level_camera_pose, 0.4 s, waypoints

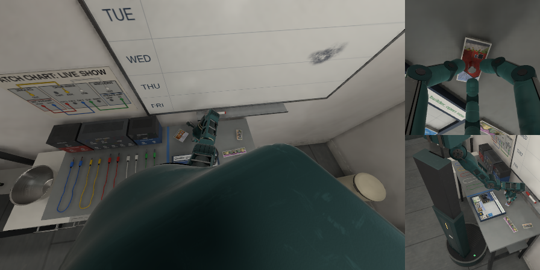R -13 828 393, 0 100 0, 91 0 41, 24, tips 0 -20 152, 18 10 152, -17 10 152. Base. Head -39 63. Camera 1686, 0 89 46, 100 0 0
R497707348500600500591500541024t500500500i500500500m500500500 B500500500 E500500

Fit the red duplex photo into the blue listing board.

R497710348500600500591500541014t500505500i496498500m504497500
